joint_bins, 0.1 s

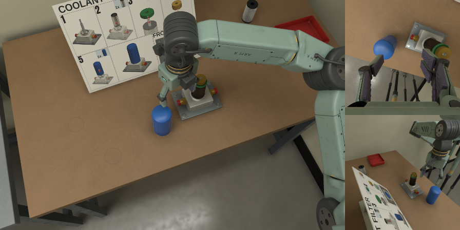R joints 4 117 -80 82 -64 102 53, 617 355 181, 0 1 -100, 50 -86 -1, 80. Torso joints 605. Base. Camera 260 433 883, 38 -7 -92, -16 -99 1

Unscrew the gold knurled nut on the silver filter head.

131 129 128 127 129 130 165 170 128 128 128 128
